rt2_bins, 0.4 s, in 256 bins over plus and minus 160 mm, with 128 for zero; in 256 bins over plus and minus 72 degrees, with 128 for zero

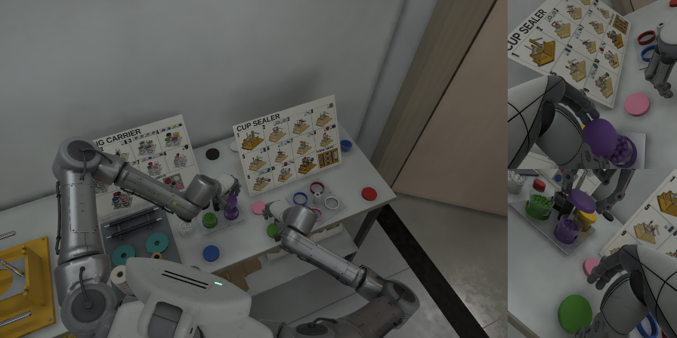R 548 -117 52, 1 1 -100, 76 65 1, 66, tips 12 10 134, 26 92 135, 7 91 136, -11 44 71. L 590 52 117, 1 -1 -100, -94 33 -1, 55, tips 12 -11 134, 26 -82 136, 7 -82 135, -11 -44 67. Base. Camera -43 -146 1203, 58 10 -81, 16 -99 -1

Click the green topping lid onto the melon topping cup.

0 128 128 115 128 128 128 93 128 128 128 128 128 128 128 128 128 128 128 128 129 127 118 128 128 128 157 128 128 128 128 128 128 128 128 128 128 128 128 128 128 128
